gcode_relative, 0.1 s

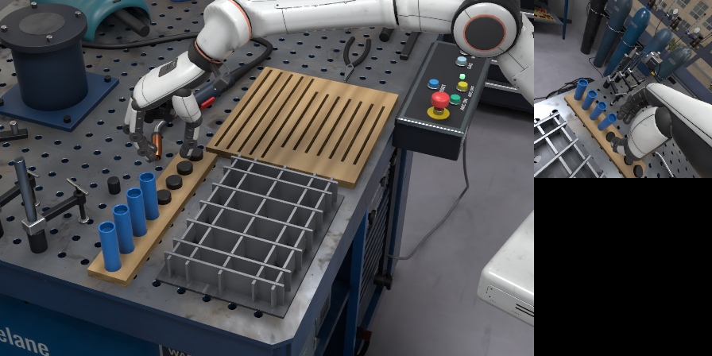R 747 383 167, -3 1 -100, 80 60 -2, 42, tips 21 35 177, 34 98 178, 9 98 177, -14 58 93, -30 56 85. Base. Camera -189 1246 1129, 49 -60 -63, -78 -63 0

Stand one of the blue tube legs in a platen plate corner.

G91 G1 X6.7 Y9.7 Z-1.7 A-0.3 B-0.1 C-1.8 S41.9
